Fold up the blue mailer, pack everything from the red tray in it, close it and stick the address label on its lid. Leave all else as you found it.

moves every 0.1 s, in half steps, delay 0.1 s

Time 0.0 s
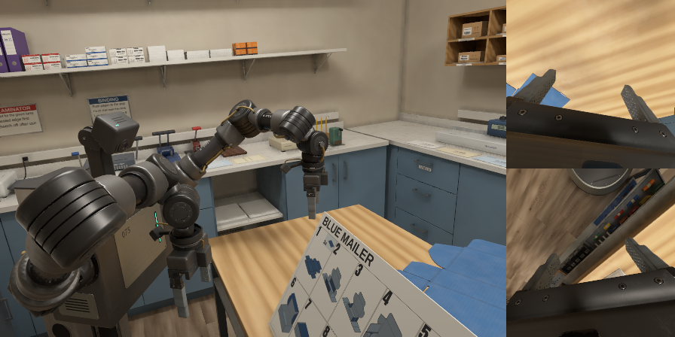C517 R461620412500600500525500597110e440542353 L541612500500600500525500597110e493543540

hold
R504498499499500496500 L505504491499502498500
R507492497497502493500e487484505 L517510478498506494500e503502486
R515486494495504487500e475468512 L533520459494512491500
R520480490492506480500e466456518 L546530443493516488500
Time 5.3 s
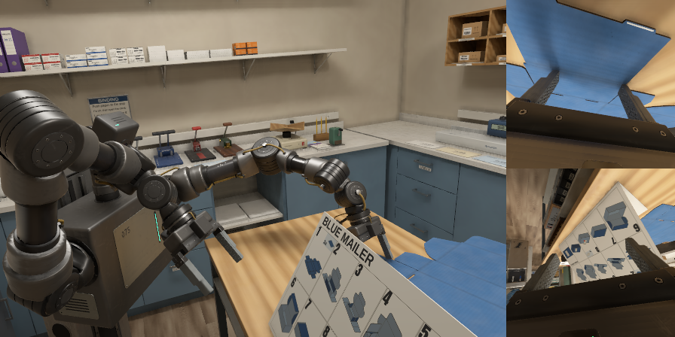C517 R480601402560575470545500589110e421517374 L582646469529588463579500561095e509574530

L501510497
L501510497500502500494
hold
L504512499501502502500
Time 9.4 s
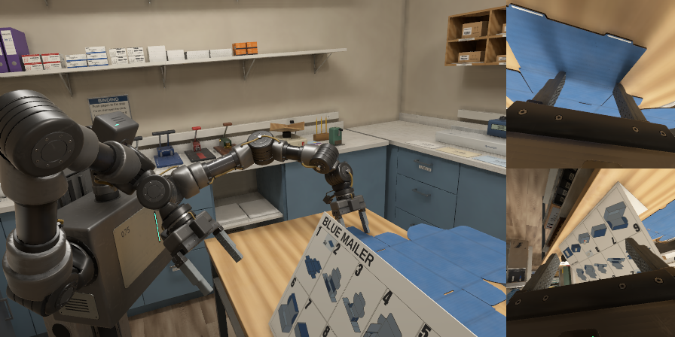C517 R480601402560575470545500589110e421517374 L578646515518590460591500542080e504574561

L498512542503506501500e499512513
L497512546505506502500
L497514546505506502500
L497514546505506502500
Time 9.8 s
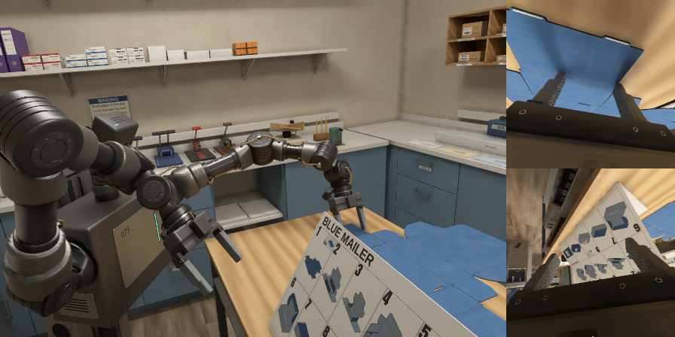C517 R480601402560575470545500589110e421517374 L578646522516590460592500538080e503575563

L497512546505504502500
L497512546505504502500e500510506
L497512546505504502500
L498512544505506502500
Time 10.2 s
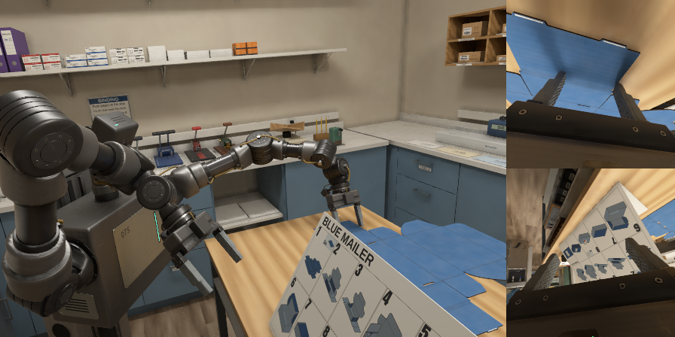C517 R480601402560575470545500589110e421517374 L577646529514591461594500535080e503575565

L496512545505506502500
L498512544505506502500e502510499
L499512546505504502500
L498514544504504500500
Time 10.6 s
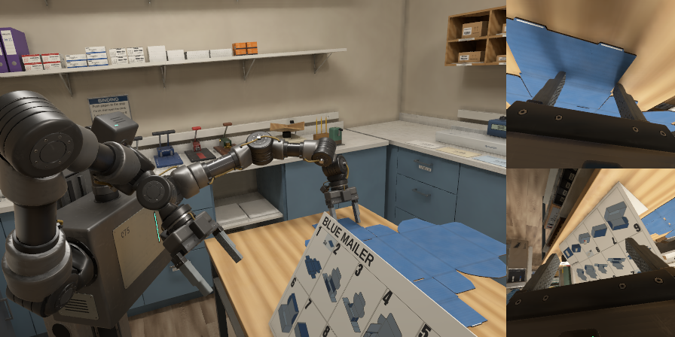C517 R480601402560575470545500589110e421517374 L576646537512592463595500531080e503575565

L496514545504506500500e504512500
L495514545504506500500
L496514545504506500500
L495514545505506502500
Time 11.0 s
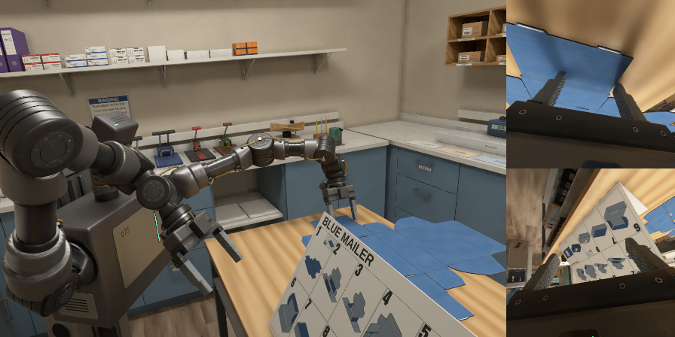C517 R480601402560575470545500589110e421517374 L575646544510592463596500527080e503577565

L495514547
L495514545504506500500
L493514548504506500500
L493514548505506502500
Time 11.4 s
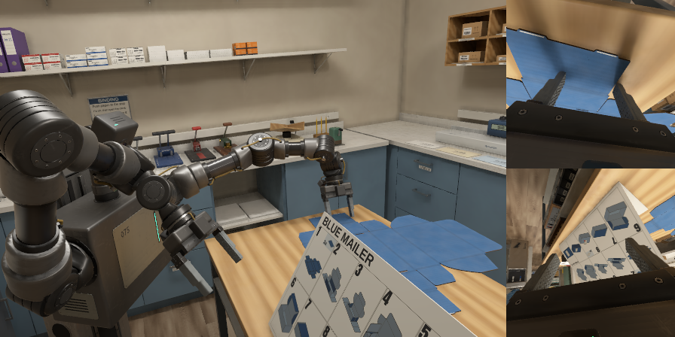C517 R480601402560575470545500589110e421517375 L574646551509593464597500523080e503577566

L497514546504504500500
L498514538504504500500
L498514531
L500514522
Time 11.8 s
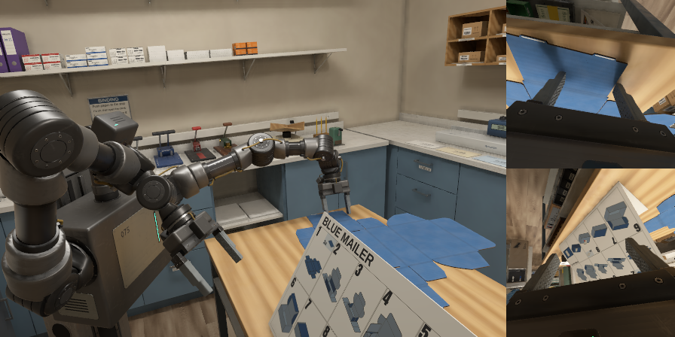C517 R480601402560575470545500589110e421517375 L572646558507593465598500520080e503577566

hold
hold
hold
hold
R503494503 L501506508
